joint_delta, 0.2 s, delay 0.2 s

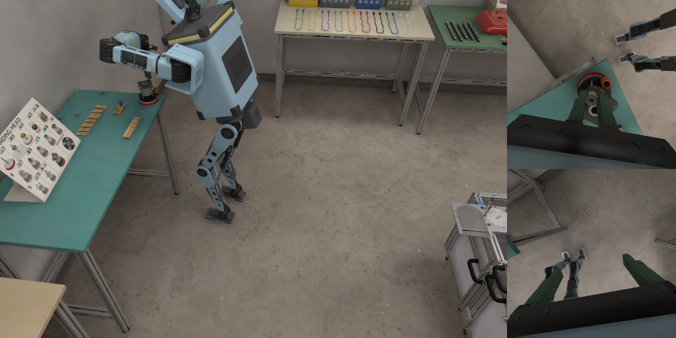R joints -11 117 19 135 98 -64 54, 330 -332 992, -1 1 -100, 0 -100 -1, 110. L joints 120 10 -109 100 -82 72 147, 415 -6 959, 0 0 -100, -87 50 0, 21. Torso joints 467. Base. Camera -827 1626 2107, 25 -67 -70, -94 -34 -2

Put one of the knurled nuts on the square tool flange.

L491497494498490493503479
